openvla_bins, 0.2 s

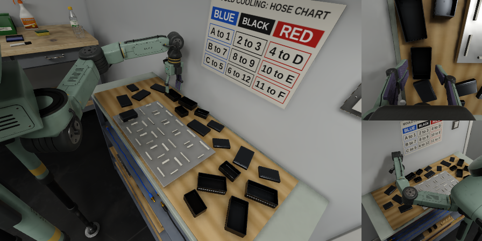R -43 -181 930, -7 75 65, -78 36 -51, 64. Base. Camera 1392, 7 -75 -65

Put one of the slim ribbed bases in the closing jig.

127 133 133 128 127 127 136 128 128 128
